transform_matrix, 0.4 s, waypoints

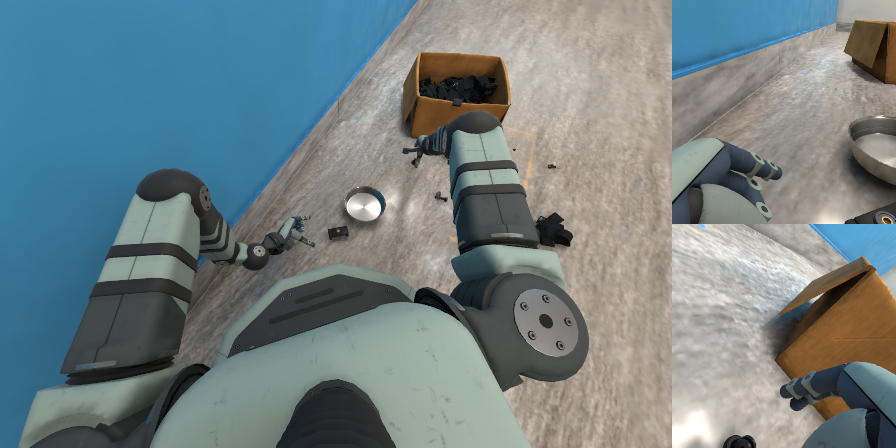R 620 -505 71, 8 -4 -100, 88 -46 10, 81, tips 13 -9 104, 20 87 105, 6 87 105, -9 34 55. L 430 -30 74, -9 -77 -63, -99 11 0, 60, tips 13 11 103, 13 -88 104, 5 -37 62, -9 -34 56. Head -17 63. Camera 113 -20 724, 43 -13 -89, -30 -96 0
right matrix: 0.466 0.881 0.085 0.620 0.885 -0.464 -0.045 -0.505 0.000 0.096 -0.995 0.071; gripper: 0.081; thumb: 0.013 -0.009 0.104; index: 0.020 0.087 0.105; middle: 0.006 0.087 0.105; ring: -0.009 0.034 0.055
left matrix: -0.066 -0.994 -0.086 0.430 -0.626 0.108 -0.772 -0.030 0.777 0.003 -0.630 0.074; gripper: 0.060; thumb: 0.013 0.011 0.103; index: 0.013 -0.088 0.104; middle: 0.005 -0.037 0.062; ring: -0.009 -0.034 0.056
head: -0.300 1.099

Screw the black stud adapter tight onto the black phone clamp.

right matrix: 0.566 0.820 0.090 0.632 0.825 -0.562 -0.065 -0.520 -0.003 0.111 -0.994 0.059; middle: 0.006 0.088 0.105; ring: -0.009 0.034 0.054
left matrix: -0.066 -0.994 -0.086 0.430 -0.626 0.108 -0.773 -0.030 0.777 0.003 -0.629 0.073; thumb: 0.013 0.010 0.103; index: 0.013 -0.089 0.104; middle: 0.005 -0.036 0.062
